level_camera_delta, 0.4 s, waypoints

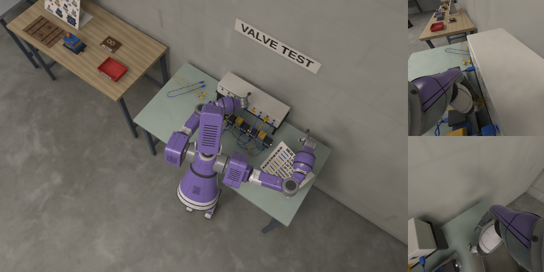R 682 1873 815, -40 79 47, 90 42 7, 14, tips 15 27 124, 15 68 125, 7 43 74, -10 40 66. L 308 2011 1159, 41 89 18, 82 -27 -51, 0, tips 14 -37 124, 15 -59 126, 7 -44 63, -10 -42 56. Base. Camera 2198, 2 91 41, 100 -2 0

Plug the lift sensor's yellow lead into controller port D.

R500500500t500500500i500500500m500500500r500500499 L504500503500499500499t506470487i506531485m500499500r500499499 B500500500
